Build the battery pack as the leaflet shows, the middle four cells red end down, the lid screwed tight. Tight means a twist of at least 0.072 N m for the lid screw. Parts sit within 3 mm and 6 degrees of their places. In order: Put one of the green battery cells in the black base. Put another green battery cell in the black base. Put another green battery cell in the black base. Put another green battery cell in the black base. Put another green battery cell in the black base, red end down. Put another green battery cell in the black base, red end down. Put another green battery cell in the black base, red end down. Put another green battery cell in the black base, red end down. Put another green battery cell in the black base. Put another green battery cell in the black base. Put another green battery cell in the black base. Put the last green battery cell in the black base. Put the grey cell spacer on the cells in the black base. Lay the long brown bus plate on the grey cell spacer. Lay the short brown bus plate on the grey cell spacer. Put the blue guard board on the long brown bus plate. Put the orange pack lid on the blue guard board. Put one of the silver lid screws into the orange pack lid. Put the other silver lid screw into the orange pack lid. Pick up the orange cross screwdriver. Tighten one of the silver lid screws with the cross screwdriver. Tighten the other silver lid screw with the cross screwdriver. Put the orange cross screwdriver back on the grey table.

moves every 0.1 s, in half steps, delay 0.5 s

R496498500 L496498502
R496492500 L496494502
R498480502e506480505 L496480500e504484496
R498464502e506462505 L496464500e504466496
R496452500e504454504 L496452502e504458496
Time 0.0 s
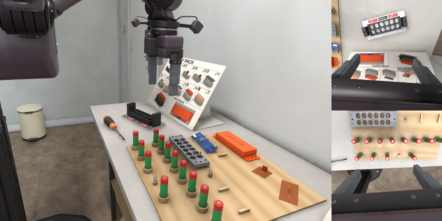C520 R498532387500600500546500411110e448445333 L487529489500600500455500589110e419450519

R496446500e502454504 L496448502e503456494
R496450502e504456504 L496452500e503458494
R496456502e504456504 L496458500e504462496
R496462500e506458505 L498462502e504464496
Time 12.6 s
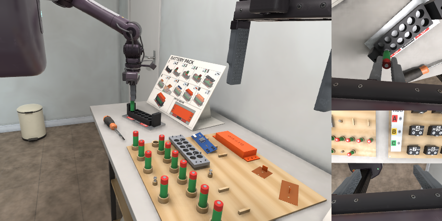C520 R532514313500600500551500414110e485427256 L465572488500600499501499400017e401466478

L498498498
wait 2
L498500500
L498506500
L498510500
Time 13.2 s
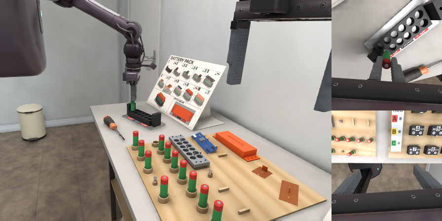C520 R532514313500600500551500414110e485427256 L466572488500600499501499400017e401466478

L498510500
L500508500
L498508500
L498510498
L498510498
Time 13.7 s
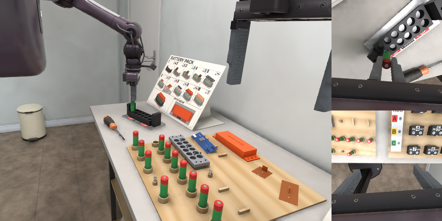C520 R532514313500600500551500414110e485427256 L465573488500600499501499400017e401467478

L498510500
L498508500
L498508498
L498510498
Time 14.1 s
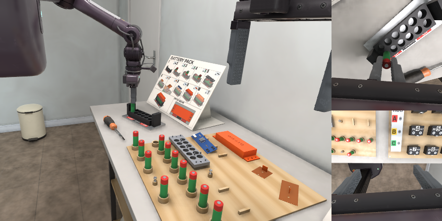C520 R532514313500600500551500414110e485427256 L466575488500600499501499400017e402468478

L498510498
hold
L498498500
hold
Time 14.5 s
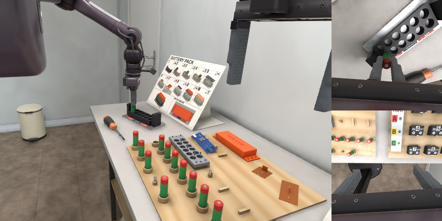C520 R532514313500600500551500414110e485427256 L466578488500600499501499400017e403469477

hold
hold
hold
hold
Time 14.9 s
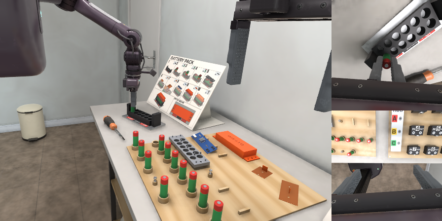C520 R532514313500600500551500414110e485427256 L466579488500600500501500400017e403469477

L498498498500500500510
L498498498500500500506
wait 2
L498494500502500500500
L498472500e492500501
L501454488500500500513e484496502
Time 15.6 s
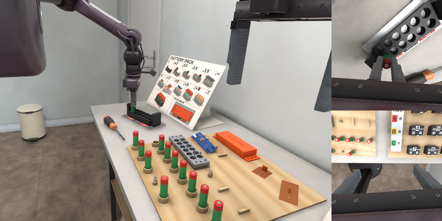C520 R532514313500600500551500414110e485427256 L465579488500600499501499400017e403469477

L508462446
L516476403
L521490379
L523498372
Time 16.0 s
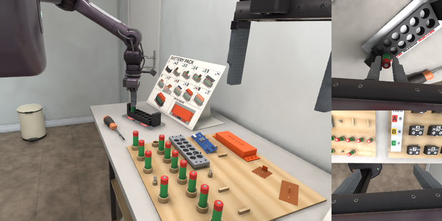C520 R532514313500600500551500414110e485427256 L466578488500600500501500400023e403469477

L526500370
L523498372e566500489
L521500374
L521498374
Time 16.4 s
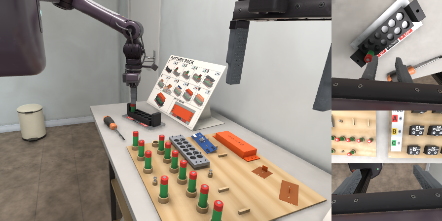C520 R532514313500600500551500414110e485427256 L468571474500600500501500400036e401468478

L521498377
L520500387
L513500413
L508498443
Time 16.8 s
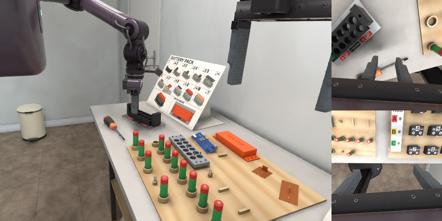C520 R532514313500600500551500414110e485426256 L473571445500600500501500400036e412469476

L503500474e524498486
L499500494
hold
hold
